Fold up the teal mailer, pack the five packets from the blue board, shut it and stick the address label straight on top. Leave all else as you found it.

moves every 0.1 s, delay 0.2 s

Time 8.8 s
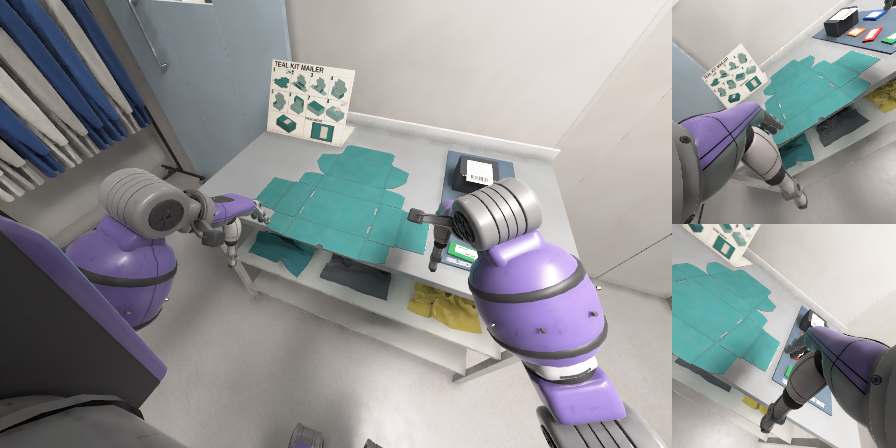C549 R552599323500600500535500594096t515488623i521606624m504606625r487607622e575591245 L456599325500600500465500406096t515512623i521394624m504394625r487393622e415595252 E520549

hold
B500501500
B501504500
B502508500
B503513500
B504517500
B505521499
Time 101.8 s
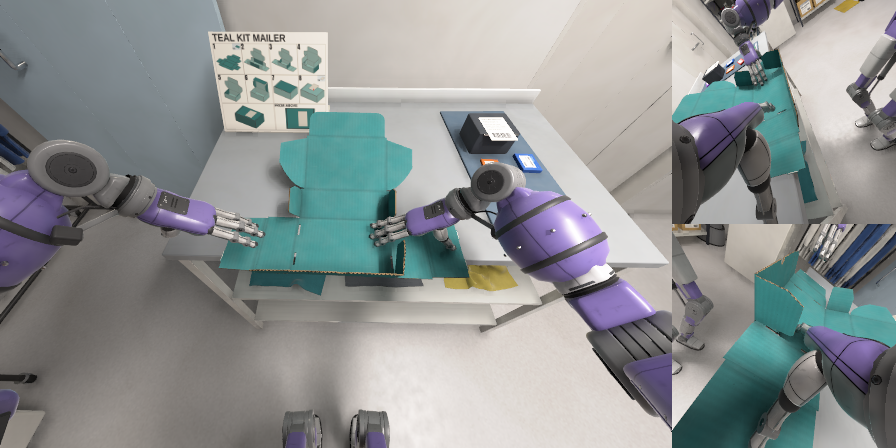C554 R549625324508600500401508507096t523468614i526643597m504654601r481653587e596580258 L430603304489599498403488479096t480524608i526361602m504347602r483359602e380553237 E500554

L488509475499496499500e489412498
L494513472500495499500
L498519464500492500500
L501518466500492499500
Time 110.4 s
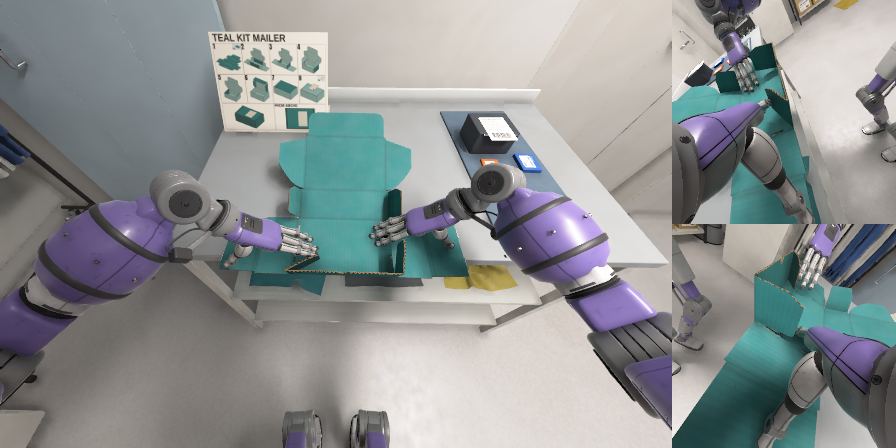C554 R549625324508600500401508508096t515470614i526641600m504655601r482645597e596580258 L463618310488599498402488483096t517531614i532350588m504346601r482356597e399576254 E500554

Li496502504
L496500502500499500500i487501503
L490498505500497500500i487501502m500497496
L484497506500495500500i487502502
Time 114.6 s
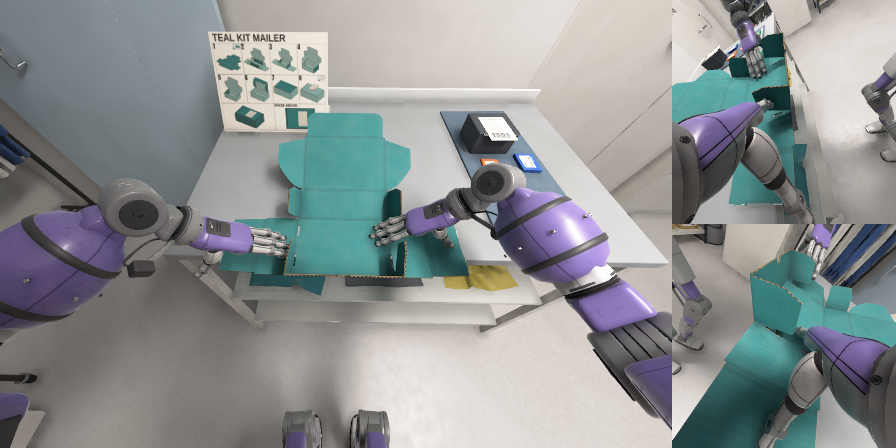C554 R549625324508600500401508508096t514470614i526641600m504655601r482645597e596580258 L452615307488599497405488471096t518531614i527357597m505346602r482356597e392571247 E500554

L520507495500508500500i501499499
L513504496
Li502499499
hold
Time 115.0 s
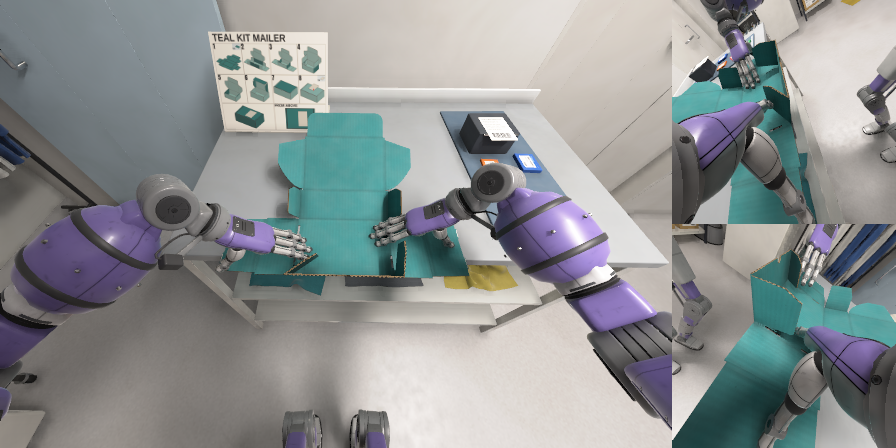C554 R549625324508600500401508508096t514470614i526641600m504655601r482645597e596580258 L461617307488599498403487481096t518531614i526356597m505346602r482356597e397575251 E500554

Li502500500
Li501501501
Li501501502
Li500502502
Li499502502
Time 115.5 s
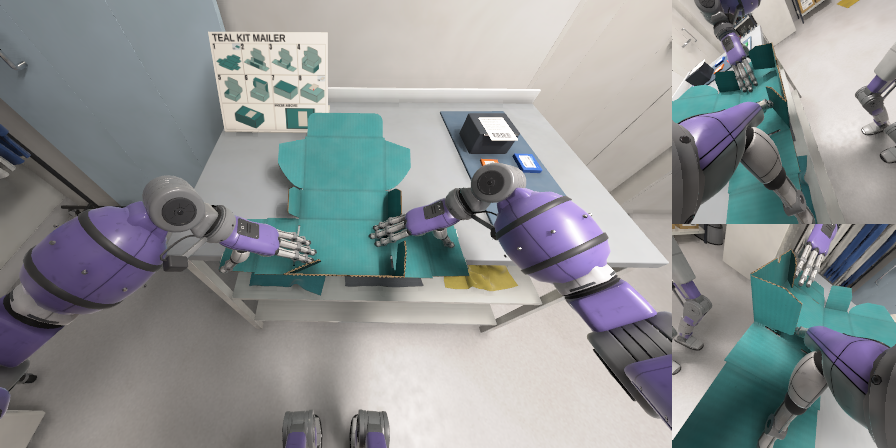C554 R549625324508600500401508508096t514470614i526641600m504655601r482645597e596580258 L462617307488599498403488481096t518531614i527357597m505346602r482356597e397575251 E500554

hold
Li499500499
Li500499498
Li501497497
Li502496496
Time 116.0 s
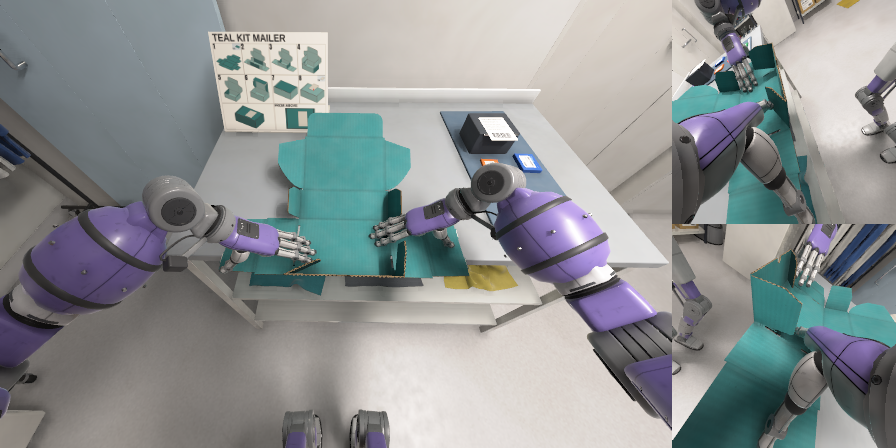C554 R549625324508600500401508508096t514470614i526641600m504655601r482645597e596580258 L462617307488599498403488481096t518531614i526357597m505346602r482356597e397575251 E500554

Li503498498
Li504499499
Li503501502
Li502503504
Li500503503
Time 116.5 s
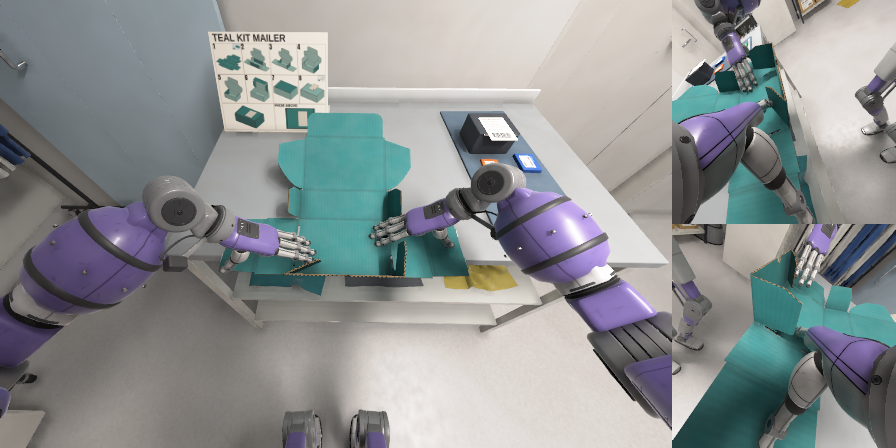C554 R549625324508600500401508508096t514470614i526641600m504655601r482645597e596580258 L462617307488599498403488481096t518531614i528354594m505346602r482356597e397575251 E500554

Li499500499
Li497495493
Li496495493
L499501501i497495493
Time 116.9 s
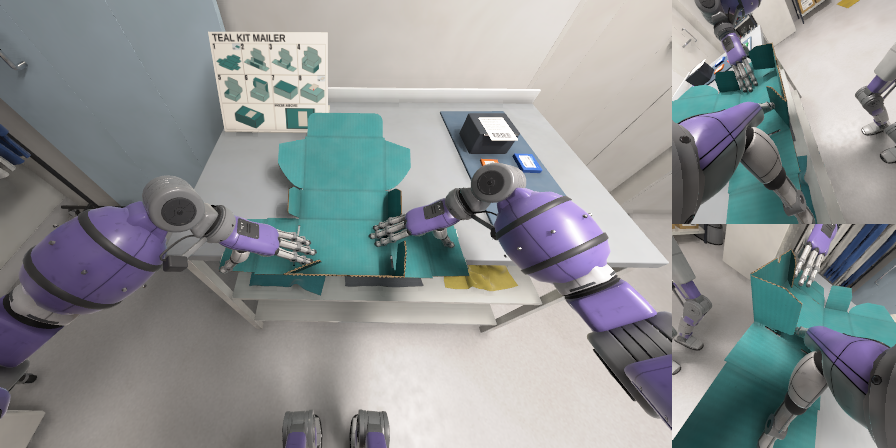C554 R549625324508600500401508508096t514470614i526641600m504655601r482645597e596580258 L462617307488599498403488481096t518531614i527358599m505346602r482356597e397575251 E500554

L495499503500498500500i500495493
L490497505500496500500i504496494
L485497504500495500500i507496494
L481497501500494500500i509498495
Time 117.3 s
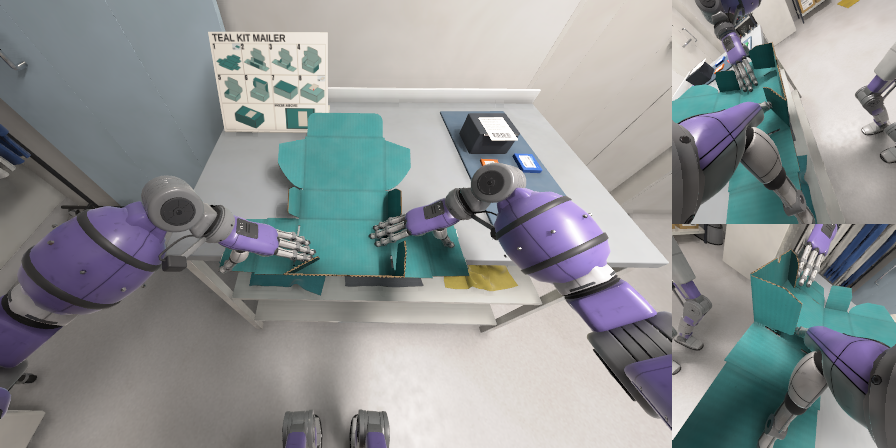C554 R549625324508600500401508508096t514470614i526641600m504655601r482645597e596580258 L460617308488599498403488479096t518531614i525352591m505346602r482356597e396574250 E500554

L481498496500494500500i507502501
L481499492500495500500i501503504
L482501489500497500500i496501503
L482501488499498500500i495499500
